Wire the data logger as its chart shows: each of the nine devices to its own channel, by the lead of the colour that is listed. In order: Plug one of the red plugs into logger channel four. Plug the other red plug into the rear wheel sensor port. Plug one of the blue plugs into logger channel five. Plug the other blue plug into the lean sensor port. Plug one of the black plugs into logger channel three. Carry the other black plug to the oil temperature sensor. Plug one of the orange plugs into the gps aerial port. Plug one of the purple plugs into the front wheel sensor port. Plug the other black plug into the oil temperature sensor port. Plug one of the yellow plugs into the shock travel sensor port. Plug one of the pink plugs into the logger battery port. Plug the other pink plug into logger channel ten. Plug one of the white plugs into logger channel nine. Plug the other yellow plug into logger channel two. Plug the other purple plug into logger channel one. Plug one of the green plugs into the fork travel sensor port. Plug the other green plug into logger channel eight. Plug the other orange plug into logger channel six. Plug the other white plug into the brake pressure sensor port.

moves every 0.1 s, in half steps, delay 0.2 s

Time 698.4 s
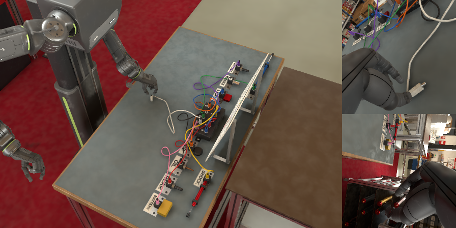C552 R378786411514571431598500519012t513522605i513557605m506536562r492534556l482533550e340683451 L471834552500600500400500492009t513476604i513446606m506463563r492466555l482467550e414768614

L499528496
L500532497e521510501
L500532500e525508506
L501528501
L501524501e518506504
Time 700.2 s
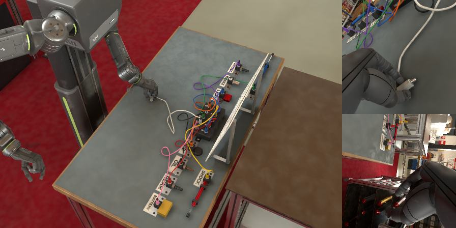C552 R378786411514571431598500519012t513522605i513557605m506536562r492534556l482533550e340683451 L471842551500600500400500492003t513472605i513449606m506463563r492466555l482467550e420771614

Lt500494498i501508497m500500497r500500497l500500498
Lt500492498i501509497
Li501508498m500500497l500500498
Lm500500497r500500498l500500498
L499504501500506500500t501493498r500500498
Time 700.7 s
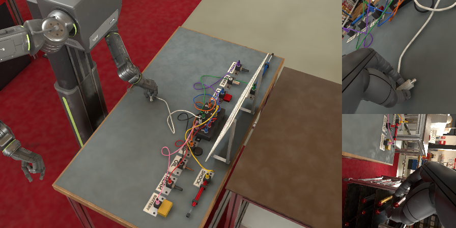C552 R378786411514571431598500519012t513522605i513557605m506536562r492534556l482533550e340683451 L471842551500600500400500493002t512472604i513451606m506463560r492466553l482467548e420771614

L497504503500512500500m500500497l500499498e517498523
L496504504499520501500
L496502507499526501500r500499499
L494502506500530500500
L494502506500534500500
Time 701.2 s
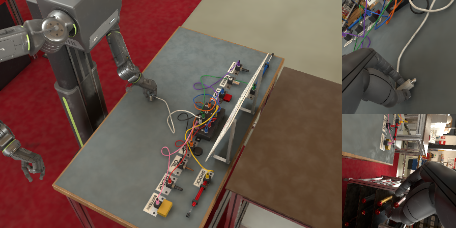C552 R378786411514571431598500519012t513522605i513557605m506536562r492534556l482533550e340683451 L470842551500600500400500503002t513472604i513451606m506463556r492466551l482466545e424770618

L493502504500536500500
L493502504499540501500
L494502506496540501500
L494502508492542503500
L494504508487542507500
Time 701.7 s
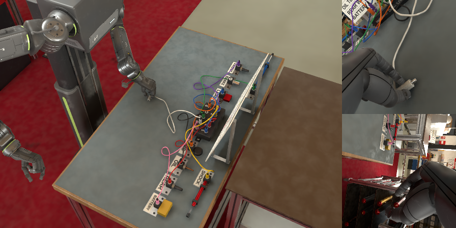C552 R378786411514571431598500519012t513522605i513557605m506536562r492534556l482533550e340683451 L468842552500600499405500530002t513472604i513451606m506463556r492465550l482466545e430768626

L496504507483542508500
L496504507480540511500
L497504508480540514500
L497506508477538517500e583474541
L497506508479536518500
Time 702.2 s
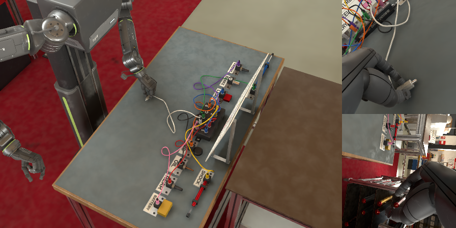C552 R378786411514571431598500519012t513522605i513557605m506536562r492534556l482533550e340683451 L467842553494599490417500555002t513472604i513451606m506463556r492465550l482466545e438765635

L500506508479530521500
L500506508480526523500
L501506507480520523500
L501508504482514521500
L503510503483508520500
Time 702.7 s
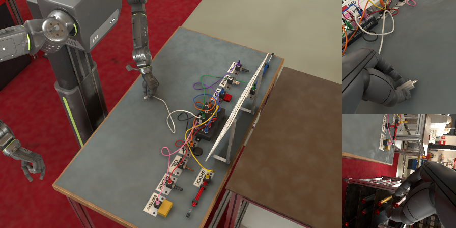C552 R378786411514571431598500519012t513522605i513557605m506536562r492534556l482533550e340682451 L466842553475594478434500575002t513472604i513451606m506463556r492465550l482466545e458759642

L503510503484504518500
L504510504486502517500
L504510504489500514500
hold
hold
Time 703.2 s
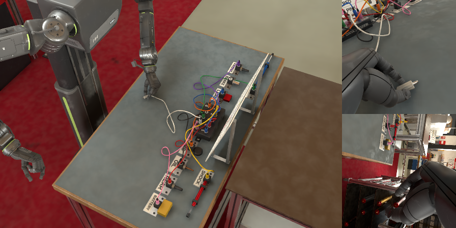C552 R378786411514571431598500519012t513522605i513557605m506536562r492534556l482533550e340682451 L466842554462587468437500577002t513472604i513451606m506463556r492465550l482466545e465757642

hold
hold
L500510503t500494499i501507498
L500512503t500495499i501506498
L500514503i501505498m500500501
L499514501t500496499r500500501l500500501
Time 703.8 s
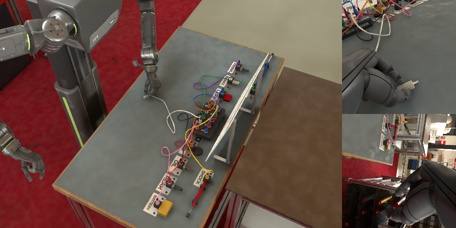C552 R378786411514571431598500519012t513522605i513557605m506536562r492534556l482533550e340683451 L466842554460586467436500577002t513472605i513451606m506463556r492465550l482466545e466757642

L500514503m500500502
Li500504499
Lr500500501
L500514500m500500501l500500501
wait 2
L506506506t500493498i501507498
L511494511i501508498m500500498r499500499l501500499
L521478518503500497500t499492498r499500498l500500498
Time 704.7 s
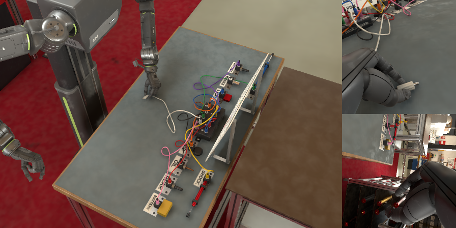C552 R378786411514571431598500519012t513522605i513557605m506536562r492534556l482533550e340683451 L466843554460586467436500577002t513472605i513451606m506463559r492465552l482466547e466757642

L532464524506502492500t500493498i501507498m500500498
L547452530513504484500t500494498i501506498
L558444530517506477500
L562446528521510473500r500500501
L562454526523512469500m500500501l501500501
